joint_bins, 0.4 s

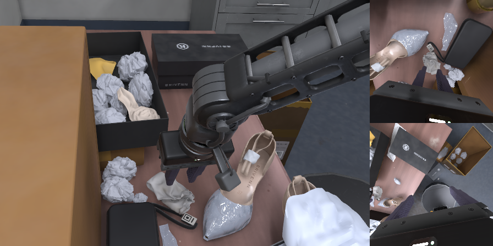R joints -39 27 -5 87 -15 78 39, 462 22 376, 0 0 -100, 0 -100 0, 110. L joints 80 34 37 96 -22 40 101, 423 533 98, 26 -18 -95, 64 76 3, 31. Torso joints 506. Camera 220 899 600, 37 -65 -66, -82 -57 10

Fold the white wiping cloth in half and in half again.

128 128 128 128 128 128 128 255 95 109 93 156 110 93 197 129 128
